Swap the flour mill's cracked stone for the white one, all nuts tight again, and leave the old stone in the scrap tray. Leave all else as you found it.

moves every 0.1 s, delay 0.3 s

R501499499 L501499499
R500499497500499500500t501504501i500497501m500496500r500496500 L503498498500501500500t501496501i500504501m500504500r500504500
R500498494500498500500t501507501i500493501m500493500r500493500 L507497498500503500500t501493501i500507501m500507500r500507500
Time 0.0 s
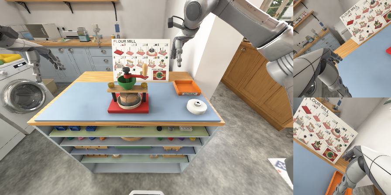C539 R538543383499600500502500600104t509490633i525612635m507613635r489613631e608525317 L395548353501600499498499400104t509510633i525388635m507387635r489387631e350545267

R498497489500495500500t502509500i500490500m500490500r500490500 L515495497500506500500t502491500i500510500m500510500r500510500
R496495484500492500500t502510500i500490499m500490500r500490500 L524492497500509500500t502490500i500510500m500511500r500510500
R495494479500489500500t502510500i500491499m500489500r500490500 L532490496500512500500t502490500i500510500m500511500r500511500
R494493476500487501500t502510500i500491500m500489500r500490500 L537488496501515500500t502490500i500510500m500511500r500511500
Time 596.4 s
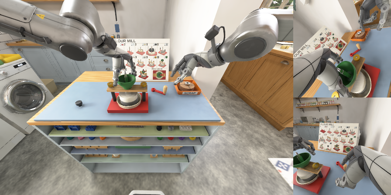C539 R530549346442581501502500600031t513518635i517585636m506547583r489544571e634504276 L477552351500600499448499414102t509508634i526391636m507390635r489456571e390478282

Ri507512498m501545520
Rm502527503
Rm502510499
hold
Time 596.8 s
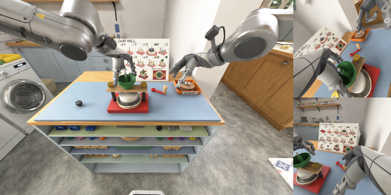C539 R530549346442581501502500600099t509491633i523610635m505603636r489544571e634504276 L477552351500600499448499414102t509508634i526391636m507390635r489456571e390478282

Rt501506501i500495501m501495500 L500497498
R500500500500501501500t501509501i500491501m500490500 L500494498
R501502501501502502500t502511500i500489500m500488500 L499486498
R503504502501504503500t502510500i500490500m500489500 L499478499
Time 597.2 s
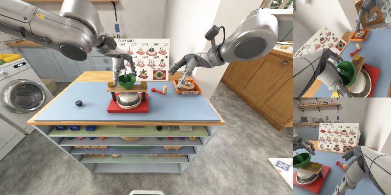C539 R530549346442581501502500600104t509491633i525611635m507611635r489544571e634504276 L477552350500600499448499414102t509508634i526391636m507390635r489456571e390478282

R504505503501505504500t502510500i500490500m500490500 L499470499
R505506504501506505500t502510500i500490500m500489500 L498465498500500499500
R505507505501506506500t502511500i500490500m500489500 L490470498e494498489
R505507505501506506500t501509500i500491500m500495500 L477482498500501500500
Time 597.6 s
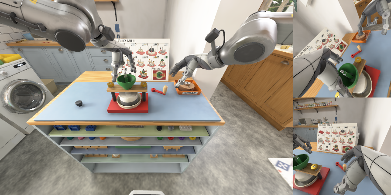C539 R531551348439579505507500600075t511505634i525597636m507596635r489544571e635505276 L477544350500600499448499414102t509508634i526391636m507390635r489456571e390476279

R505507505501506506500t501504500i500496500m500495500 L466493498501502500500
R504507505501507506500t500503500i500497500 L461500499500502500500
R504507505501507506500t500502500m500497500 L460503499500503500500e475518487
R504508506501507505500t500499500m500499500 L461504498500503501500
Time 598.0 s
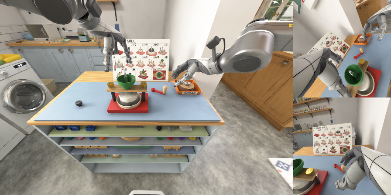C539 R533554350432573511516499599054t513516634i525586636m507586635r489544571e636507275 L469536350501600500447500415102t509508634i526391636m507390635r489456571e383479274

R505508505501506505500t500501500 L463504497500503501500
R504507505502506506500 L463505496
R504507505502506506500t500501500 L463508496500502500500
R503507505502506506500 L464511496500503500500
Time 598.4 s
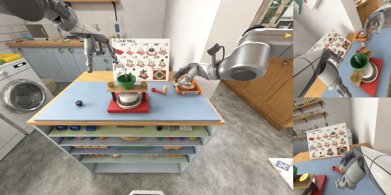C539 R535557353428567519525500597051t513517634i525584636m507584635r489544571e637508275 L453538350501600500444500417102t509508634i526391636m507390635r489456571e373487268

R503509505502506506500 L465514497500503501500e484518488
R503510505502506506500 L467516498500502501500
R503511505502506506500 L468519498500502501500
R502511506503506506500e498508510 L470522499499502500500
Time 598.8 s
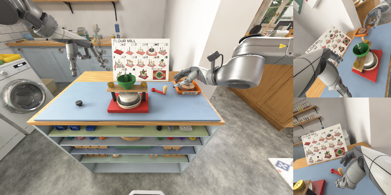C539 R537560356424560526533500595050t513518634i525584636m507584635r489544571e638511276 L438542349501600500441501420102t509508634i526391636m507390635r489456571e364497261

R501511506503506506500 L472525499499502500500
R501510506503506506500 L474527499500502501500
R501510506503505506500 L475527497501502501500
R502510507503505507500 L477527496500502500500
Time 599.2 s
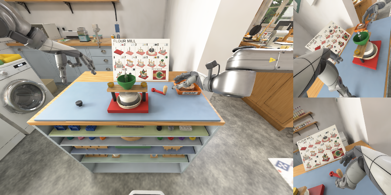C539 R537565359422552535540500592050t513518634i525584636m507584635r489544571e638515279 L425551348501600499438500421102t509508634i526391636m507390635r489456571e358505257

R502511507503505507500 L478528496500502500500
R502510506504506506500 L479530497500502500500
R502509505504505506500 L483530498
R501509505503505506500 L490529498500501501500
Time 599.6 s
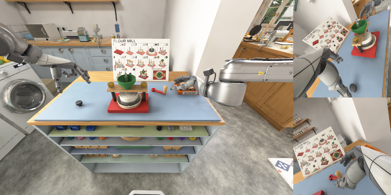C539 R538569363420543542546500589050t513518634i525584636m507584635r489544571e639521283 L415563348501600499436500423102t509508634i526391636m507390635r489456571e354512252

R501508504502504505500 L497523498
R501505502 L499515499
R501502500501501501500 L499507499
L500502499
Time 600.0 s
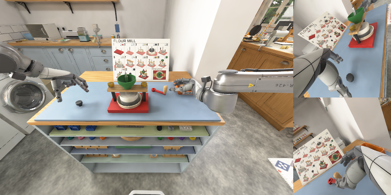C539 R538572366420535549552501585050t513518634i525584636m507584635r489544571e638527287 L410575347500600499435500424102t509508634i526391636m507390635r489456571e353516251

hold
hold
hold
hold
R501499500 L501499499
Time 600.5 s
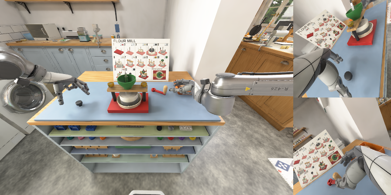C539 R538573366420533550553500585050t513518634i525584636m507584635r489544571e638528287 L410577347500600499435500424102t509508634i526391636m507390635r489456571e353516251

L502499499
hold
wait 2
Li499499499m500501500
Li497498499m499516499
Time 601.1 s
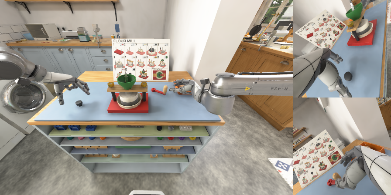C539 R539573366420533550553500585050t513518634i525584636m507584635r489544571e638528287 L410577347500600499435500424102t509508634i526391636m507390635r489456571e353516251

Lt500501500i494497499m498546483
Lt500502500i493495498m499558458
Li494495498m501541451
Lm502516465
Lm501503485
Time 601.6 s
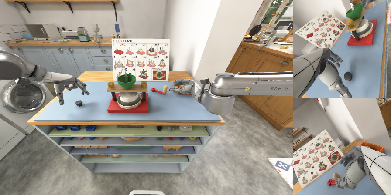C539 R539573366420533550553500585050t513518634i525584636m507584635r489544571e638528287 L410577347500600499435500424079t509509633i520391636m505437616r489456571e353516251

Lm500501495
Lm500500498
R500500499 Lt501495501i500503501
R500501500 Lt501492501i500507501
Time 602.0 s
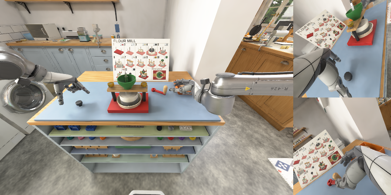C539 R539573366420533550553500585050t513518634i525584636m507584635r489544571e638528287 L410577347500600499435500424073t509510633i516388634m507453581r489456571e353516251

R499502500 L500501499t502489500i500510501
R498503500 L500502499t502490500i500510500
R498504500 L500503499t502491500i500509500
R498504500 L501503499t502491500i500510500
R498504501e499509505 L501503499t502490500i500510500
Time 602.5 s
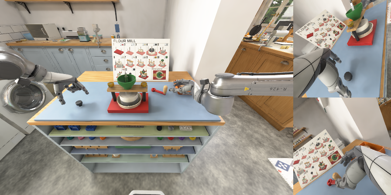C539 R538574366420533550553500585050t513518634i525584636m507584635r489544571e638529288 L410578347500600499435500424058t510499634i516397636m507453580r489456571e353516251

R497504501 L501503499t502489500i500511500
R497504501 L501503499t500499500i500502500
R497504500 L501503499t500494500i500506500m500500498r500500499
R497504500 L500502499t500501500i500502500m499500500r500500501
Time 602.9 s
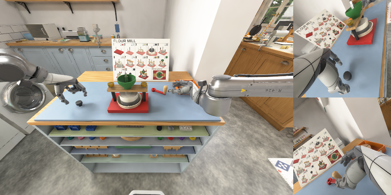C539 R537576367420534550553500585050t513518634i525584636m507584635r489544571e638532290 L410580347500600499435500424040t512488634i516410636m507453580r489456571e353516252

R497504500e499510505 L500502499t500499500i500504500m500500501
R497503501 L501503499t500498500m500500501r500500501
R498504501 L501503499t500495499i500507499m500500499r500500499
R497503501e497511505 L500503499t500501500i500501500m501500500r500500499
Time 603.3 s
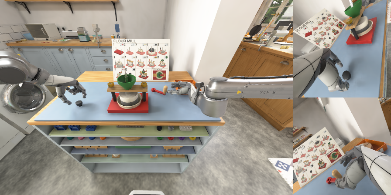C539 R536578368420533550553500585050t513518634i525584636m507584635r489544571e637534292 L410581347500600499435500424033t513484634i516416636m506453580r489456571e353516252

R496503501500501501500 L500503499t500501500m500500501
R496502502 L501503499t500501500m500500501
R496501502500500500500e498508505 L501502499t500499500
R496502501 L500503499t500499500r500500501
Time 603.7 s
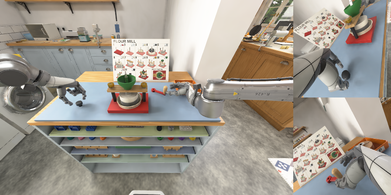C539 R534580369420534550553500585050t513518634i525584636m507584635r489544571e636538294 L410583347500600499435500424030t513482634i516419635m507453580r489456571e353516252

R496502501 L500503499
R495501502 L501503499
R495501503 L501502499
R496500502 L500502499
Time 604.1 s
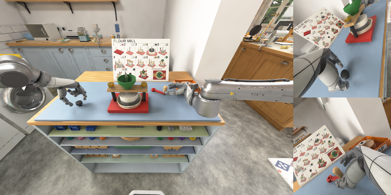C539 R532581370420533550553501585050t513518634i525584636m507584635r489544571e635541296 L410584347500600499435500424031t513482634i516418636m507453581r489456571e353516253

R497500501 L500501499
hold
L501500499
hold
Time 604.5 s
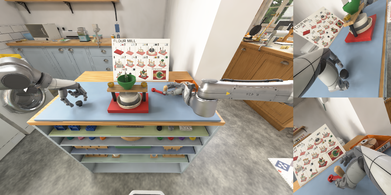C539 R530581371420533550553501585050t513518634i525584636m507584635r489544571e634541298 L411586347500600499435500424030t513482634i516418636m507453581r489456572e353516253

hold
Ri500499500m500499500 Li500501500
Rt501504500i500495500m500496500 Lt501496500i500505500
Ri500494500m500495500
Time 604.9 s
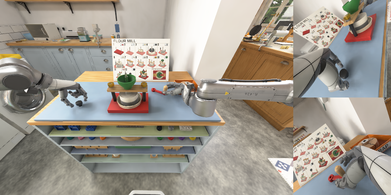C539 R530581371420533550553501585050t513518634i525584636m507583635r489544571e634542298 L411586347500600499435500424030t513482634i516418636m507453581r489456572e353516253

Rt501504500i500494500m500495500 Lt501496500i500506500
Rt501504500i500494500m500495500 Lt501496500i500506500
Ri500494500m500495500 Li500506500
Rt501503500i500494500m500495500 Lt501497500i500506499
Rt501504500i500494500m500495500 Lt501497500i500506499
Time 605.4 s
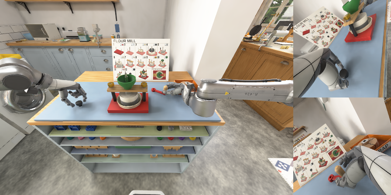C539 R530581371420533550553501585038t514522634i525577636m507577635r489544571e634542298 L411586347500600499435500424022t514477634i517425636m507453580r489456572e353516253

Ri500494500m500495500 Lt501496500i500505500
Rt501504501i500494500m500495500 Lt500499500i500501500
Rt501504501i500494500m500495500 L500499499t501493499i501506498m500500498r500500498
Rt501504500i500493499m500495500 Lt501486497i502513496m500500496r500500497
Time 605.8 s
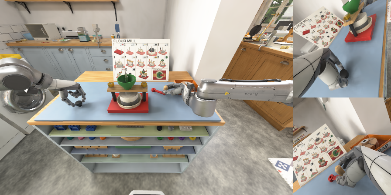C539 R530581371420533550553501585027t515527634i525569636m507571635r489544571e634542298 L411586347500600499435500424017t514475634i517430636m507453580r489456572e353516253

Rt501506500i500497500m500495500 Lt501483496i502515495r500500497
Rt500502499i500499499m500495499 Lt501482496i502516495m500500497r500500497
Rt501506499i499496499m500498499 Lt501483496m500500497r500500497
Rt501513496i499492497m500496497r500500498 Lt501483496m500500497r500500497
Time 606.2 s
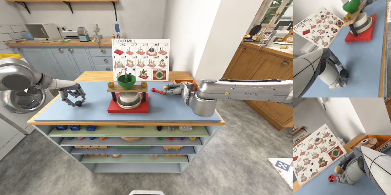C539 R530581371420533550553501585019t515529635i526564636m507565636r489544571e634542298 L410586347500600499435500424015t515473634i517431635m507453577r489456569e353516253

Rt502520495i498490497m500493497r500500497 Lt501483496m500500497r500500497
Rt502520494i498490496m500492496r500500497 Lt501483495m500500497r500499497
Rt502519495r500500497 Lt501483495m500500497r500499497
Rt502519495i498489497r500500497 Lt501483496m500500497r500499497
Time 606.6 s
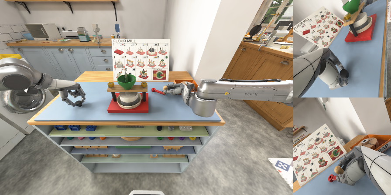C539 R530581371420533550553501585017t515530634i526564636m507564635r489544569e634542298 L410586347500600499435500424015t515473634i517431635m507453574r489456565e353516253

Rt502519495m499493497r500500497 Lt501484496m500500497
Rt502520494i499489496m499492497r500500497 Lt501484496m500499497r500499498
Rt502525492i498486495m499490496r500501497 Lt501483496
Rt503526491r500501497 Lt501483496m500499499r500499499
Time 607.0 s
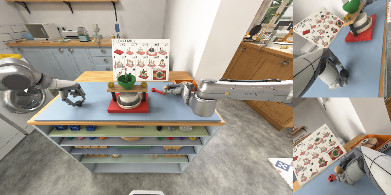C539 R530581371420533550553501585017t515531635i525564636m507564635r489544565e634542298 L410586347500600499435500424015t515473634i517431635m507453570r489455562e353516253

Rt503526491 Lt501483496
Rt503526491r500501498 Lt501483496
Rt502525491i497486494m499489495 Lt501483496
Rt502525491r500501499 Lt501483496
Rt502525491r499501499 Lt501483496
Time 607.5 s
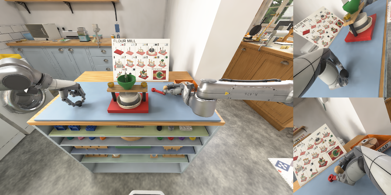C539 R530581371420533550553501585016t515531634i526564636m507564635r489545562e634542298 L410586347500600499435500424015t515473634i517431635m507451568r489454560e353516253

R501497499t502526492 L501497499t501483496
R501494499t502526492 L501495499t501483496
R501488499t502526491m500490495 L500490499t501483496
R501481499t502526491 L500486499t501483496
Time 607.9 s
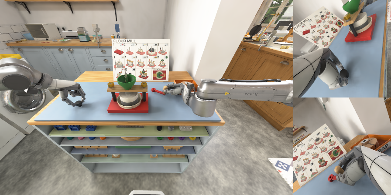C539 R530581371420533550553501585016t515531634i526563636m506564635r489546560e634541298 L410586347500600499435500424015t515473634i517431635m507451568r489454560e353516253

R500475499t502526491 L500481499t501483496
R499471499t502526491 L501478498t501483496
R498469499501498500500t502526491 L501477498t500483496
R498469498501497500500t502526491 L502478499t500483496
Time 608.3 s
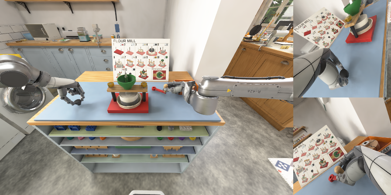C539 R530576371420533550553501585016t515531634i526563636m507564635r488546560e634537297 L410582347500600499435500424015t515473634i517431635m507451568r489454560e353516252

R497470496500496500500t502526491 L503479500t500483495
R496470496500495501500t502526491m499490496 L505479500t500483495
R494470496500493501500t502526491 L507479499t500483495
R493471495500492500500t502526491 L508478499500501500500t500483496
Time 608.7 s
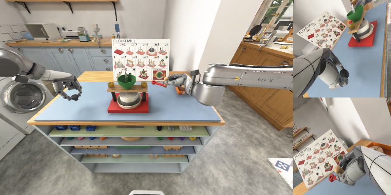C539 R529564371419533548551500586016t515531634i526563636m507564635r488546560e634530294 L411573347500600500435500424015t515473634i517431635m507451568r489454560e353515251

R493470494500491500500t502526491e500481491 L509479500t500483496
R492470493500491500500t502526491 L510479500500501500500t500483496
R492470494500491500500t502526492 L510480500t500483496
R492471494500491500500t502526492 L510480499500501500500t500483496
